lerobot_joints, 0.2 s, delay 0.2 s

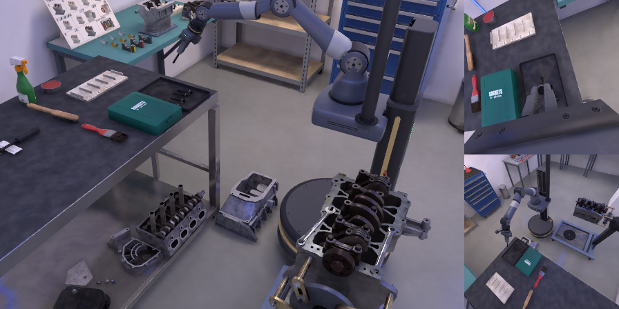R joints -12 62 35 0 50 -168, 803 153 1018, 52 11 -85, 2 -99 -11, 13. Torso joints 530. Base. Camera -290 1756 1864, 37 -71 -60, -88 -47 2
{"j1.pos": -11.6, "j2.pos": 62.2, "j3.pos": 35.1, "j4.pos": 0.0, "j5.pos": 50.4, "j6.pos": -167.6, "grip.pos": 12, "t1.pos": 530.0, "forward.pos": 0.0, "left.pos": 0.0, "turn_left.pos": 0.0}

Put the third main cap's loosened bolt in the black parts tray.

{"j1.pos": -9.7, "j2.pos": 71.0, "j3.pos": 37.3, "j4.pos": -0.9, "j5.pos": 23.5, "j6.pos": -166.4, "grip.pos": 0, "t1.pos": 530.0, "forward.pos": 0.2, "left.pos": 0.0, "turn_left.pos": 0.0}
